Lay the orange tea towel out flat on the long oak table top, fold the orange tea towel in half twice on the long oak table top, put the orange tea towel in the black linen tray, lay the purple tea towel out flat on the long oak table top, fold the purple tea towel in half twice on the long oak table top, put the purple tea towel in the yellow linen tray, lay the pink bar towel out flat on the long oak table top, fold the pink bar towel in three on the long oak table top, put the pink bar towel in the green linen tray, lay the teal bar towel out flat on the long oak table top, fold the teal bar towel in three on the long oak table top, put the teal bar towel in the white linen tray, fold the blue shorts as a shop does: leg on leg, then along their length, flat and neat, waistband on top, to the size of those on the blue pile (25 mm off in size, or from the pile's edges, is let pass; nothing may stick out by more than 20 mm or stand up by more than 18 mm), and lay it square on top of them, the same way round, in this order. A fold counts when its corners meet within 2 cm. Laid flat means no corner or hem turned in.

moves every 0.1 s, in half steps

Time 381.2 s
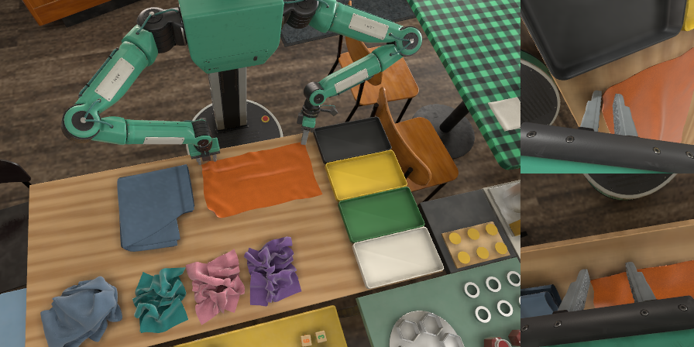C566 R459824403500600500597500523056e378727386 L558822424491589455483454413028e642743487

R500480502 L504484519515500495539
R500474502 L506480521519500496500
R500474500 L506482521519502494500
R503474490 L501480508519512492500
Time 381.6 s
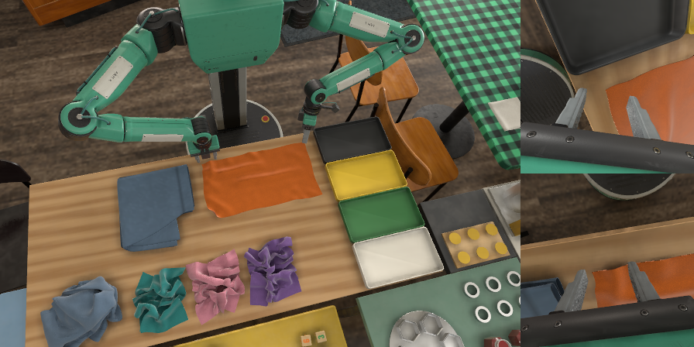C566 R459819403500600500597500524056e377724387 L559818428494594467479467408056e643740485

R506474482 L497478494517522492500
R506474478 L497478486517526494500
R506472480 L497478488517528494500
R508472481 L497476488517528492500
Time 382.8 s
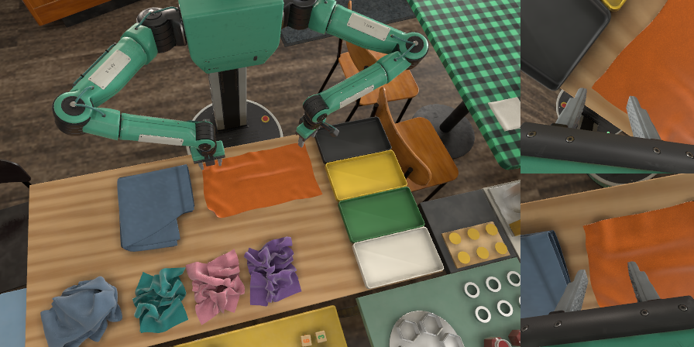C566 R466803387500600500597500523056e379713386 L557805416500600500424500435056e636728461

R516486461 L494488457500532500500
R516488463 L494486457500532500500
R514488463 L492484459500532500500
R516488461e519492492 L492484459500532500500
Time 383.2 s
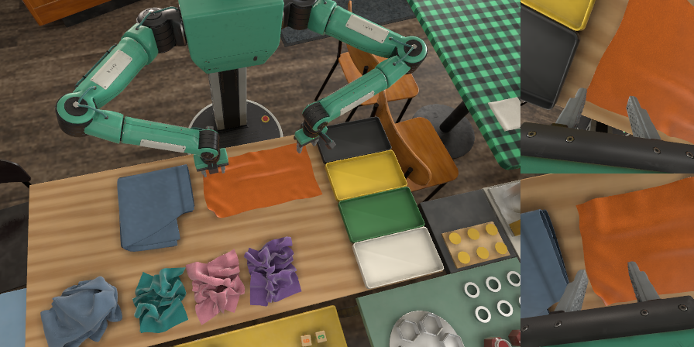C566 R469800379500600500597500523056e382713385 L556802406500600501411501455056e633726455

R516488461e521490492 L492486457500532500500
R516488461 L492486457500532500500e481488468
R516488463 L492486459498530500500e483488472
R510490477 L492490475498520500500
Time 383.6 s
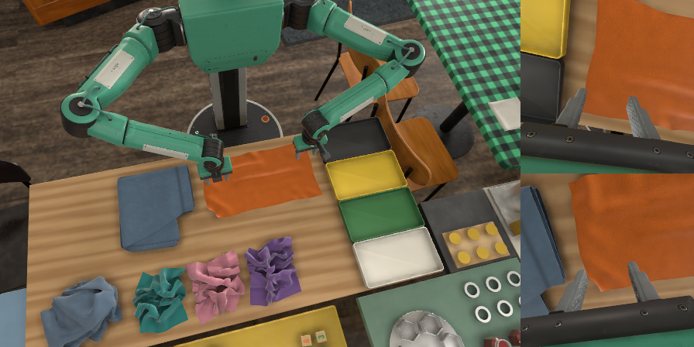C566 R473798370500600500597500523056e386711383 L555799397500600501403501476056e629724449

hold
hold
hold
L500498502
hold
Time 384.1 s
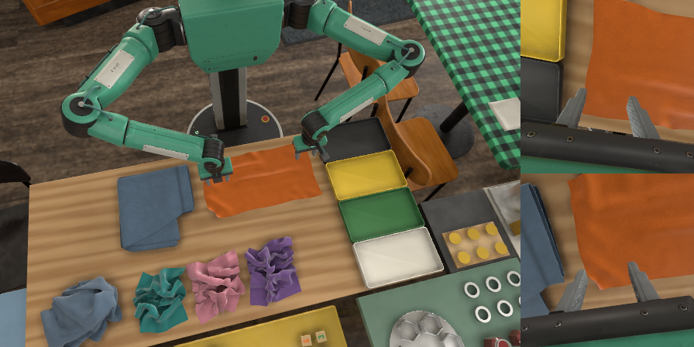C566 R473798370500600500597500524056e386710383 L554799397501600500403501477056e629724448

R499506494500506500491 L503498492500500500534
R500516484500518500500 L508500477
R502526476500526500500 L513504465
R503528472500530500491 L514504463
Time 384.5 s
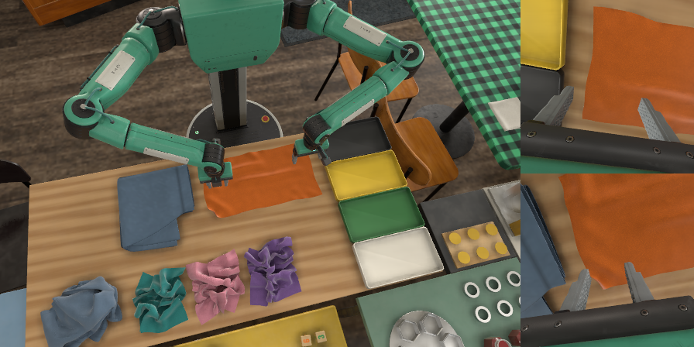C566 R473801367500600500599500512047e387712382 L556800392501600501403501477090e628724447

R505526472500530500500 L512504463
R505524474500528500491 L512502463
R505528474500528500500 L512502463
R503528472500530500491 L512502463
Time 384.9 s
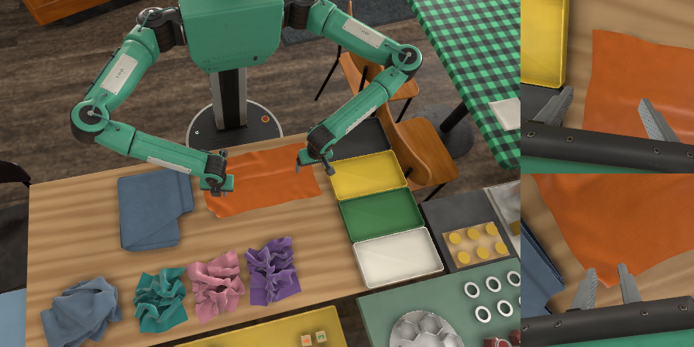C566 R474808361500600500600500491029e391716381 L559801384500600501403501477090e626725444

R502528476498530500500 L511504465
R500526484498528500491 L511504469
R497524490500528500500 L509504475e487502485
R495524491500530500495 L506504477e488500483
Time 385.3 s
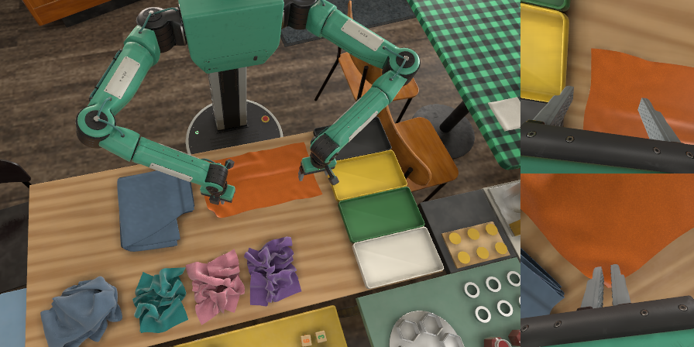C566 R474814356500600500595500469011e393720380 L561802377500600501403501477090e624725442

R497524494500530500500e508518497 L507506475e487504485
R497522492500528500497e508512497 L507504475e487506485
R501518490498528498500e508508497 L507500473
R498524496500528500500 L506506477
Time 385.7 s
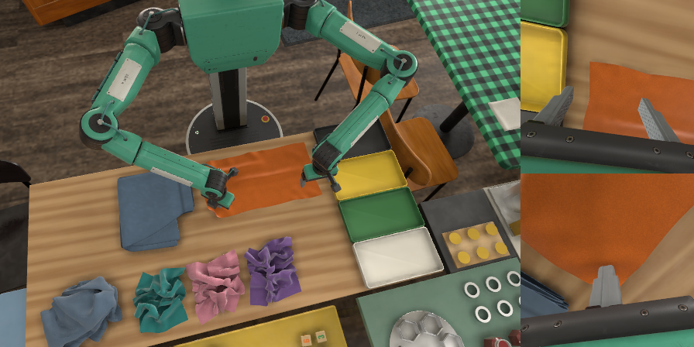C566 R474819354500600500586500449000e394723380 L563804371500600501403501477090e622726439

R499516494500522500500 L504502480
L501500492
hold
R500498502498500500500
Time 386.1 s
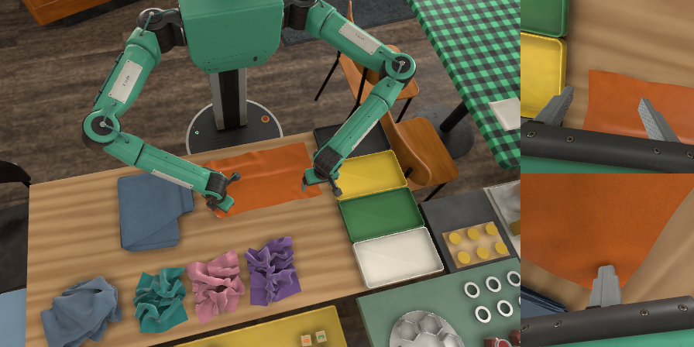C566 R474821353500600500581500441000e394724379 L563804368500600501403501477090e621726438

hold
hold
R492500495
R487500489
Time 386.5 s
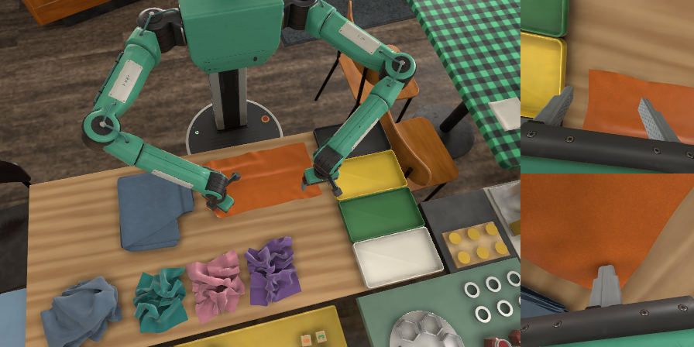C566 R474822353500600500581500441000e394724379 L563804368500600500403501477090e621726438

R485500484
R485502484
R485502486
R487502487
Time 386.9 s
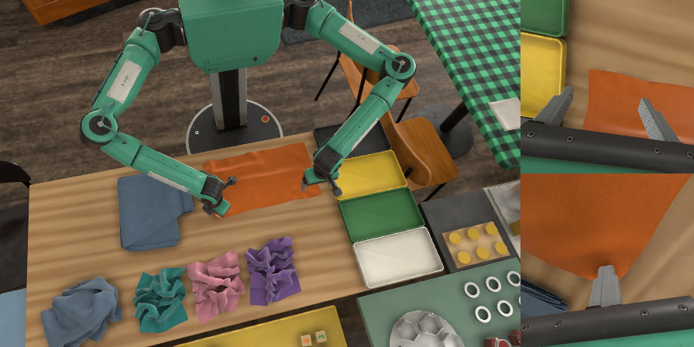C566 R470822349500600500581500441000e393725380 L563804368500600500403501477090e621726438

R489506487
R489510489
R489510491
R489508491
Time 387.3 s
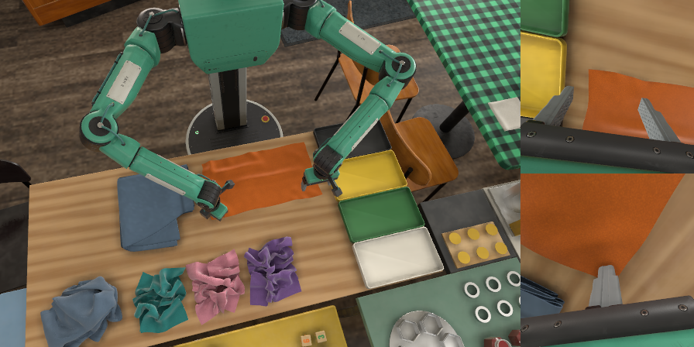C566 R468824346500600500581500441000e392726380 L563804368500600500403501477090e621726438

R491504491
R491502491
R493502493
hold
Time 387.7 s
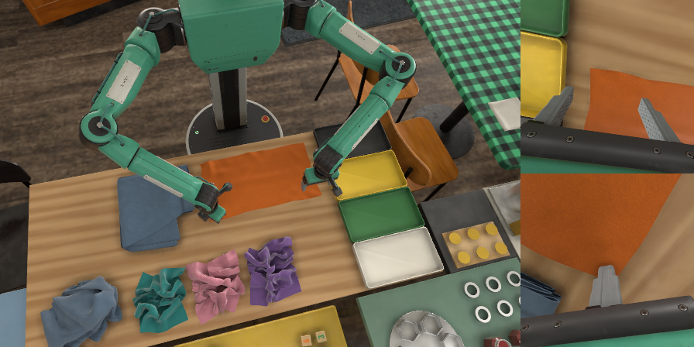C566 R467825344500600500581500441000e391727380 L563804368500600500403501477090e621726438

hold
hold
R498482502
R499462506
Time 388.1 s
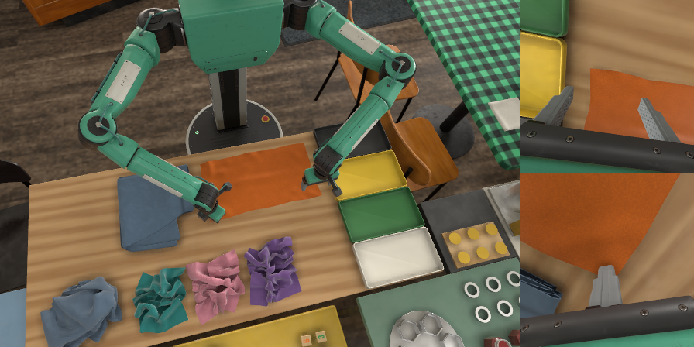C566 R466822344500600500581500441000e391726381 L563804368500600501403501477090e621726438

R501452526500488500500 L500498502
R503456549500476500500
R502460559500472500500e489472505
R502462559500472500500e489474505
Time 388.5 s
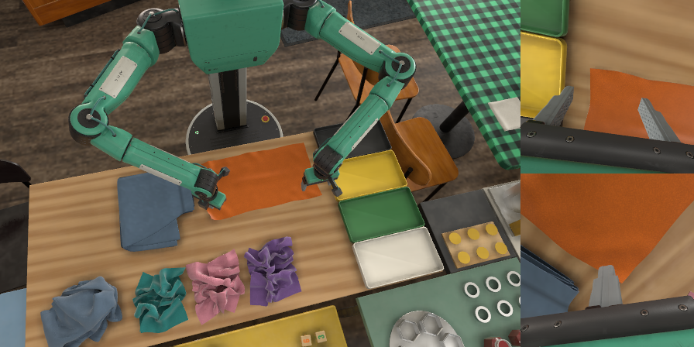C566 R467813354500600500589499455000e387720382 L563804368500600500403501477090e621727438

R504460557500472500500
R502460557500472500500
R502462560500472502500
R502462560500472502500
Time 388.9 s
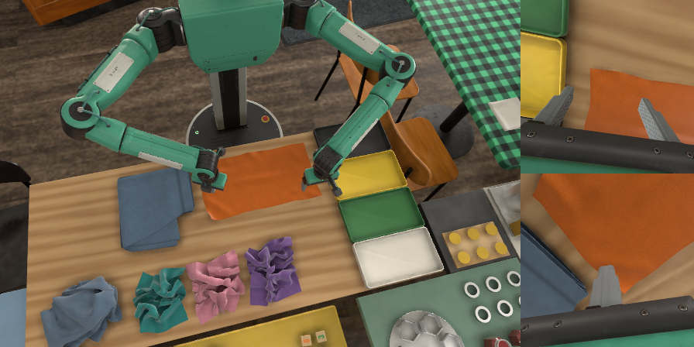C566 R468805366500600499597500475000e384715384 L563804368501600501403501477090e621726438

R505474555502470500500
R505486547502470500500
R506494543500472500500
R506494543500472500500
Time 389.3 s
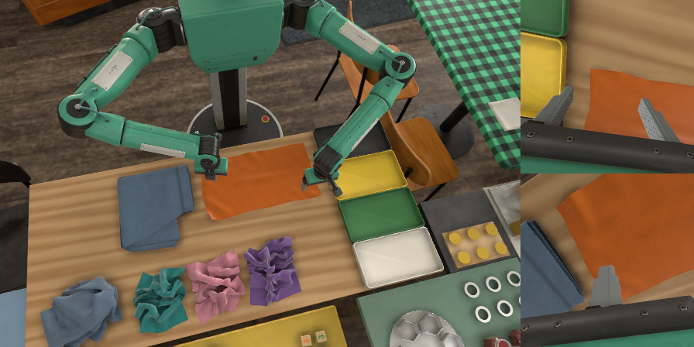C566 R469803376500600499600500496000e383713384 L563804368500600500403501477090e621726438

R504494543502470500500e508492499
R506492541500470500500
R506492541500472500500
R506492539500474500500
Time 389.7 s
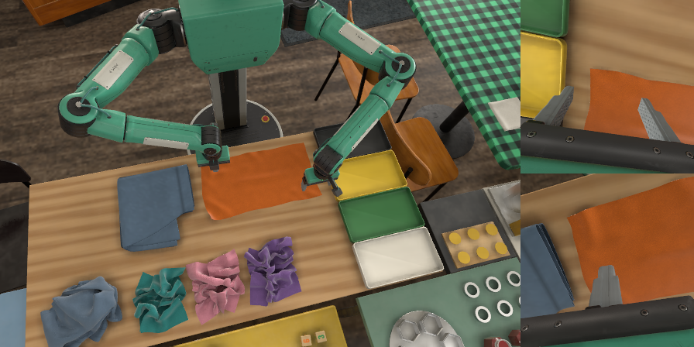C566 R470801384500600499598500518000e384712384 L563804368500600500403501477090e621727438

R503496526500484500500
R501498510500494500500
hold
hold
